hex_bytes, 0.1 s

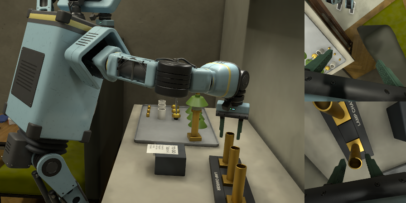R 299 420 1046, 1 100 1, -96 1 29, 49. L -246 170 1667, 0 100 0, -64 0 77, 110. Base. Camera 1382, 1 28 96, 100 -4 0

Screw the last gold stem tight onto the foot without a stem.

8008008007FF8007B98F0800800800800800800000800800800
